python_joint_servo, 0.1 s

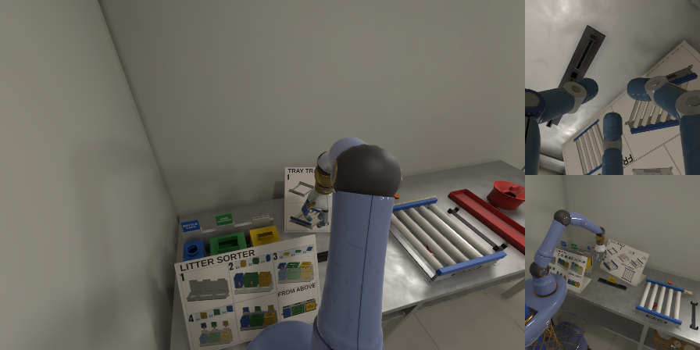R joints 23 30 1 97 0 53 -23, 499 -186 205, -1 0 -100, 100 1 -1, 29, tips 0 -23 147, 19 12 147, -20 12 147. Torso joints 590. Base. Camera 24 131 828, 77 -18 -61, -23 -97 0
arm.servo_j([0.409, 0.522, 0.012, 1.701, -0.007, 0.924, -0.407])
arm.gripper.move(0.029)
arm.move_thumb(0.000, -0.023, 0.147)
arm.move_index(0.019, 0.012, 0.147)
arm.move_middle(-0.020, 0.012, 0.147)
torso.move(0.590)
base.move(0.000, 0.000, 0.000)

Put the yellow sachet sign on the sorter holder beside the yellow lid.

arm.servo_j([0.498, 0.574, -0.002, 1.673, -0.004, 0.898, -0.508])
arm.gripper.move(0.030)
arm.move_thumb(0.000, -0.023, 0.146)
arm.move_index(0.020, 0.012, 0.147)
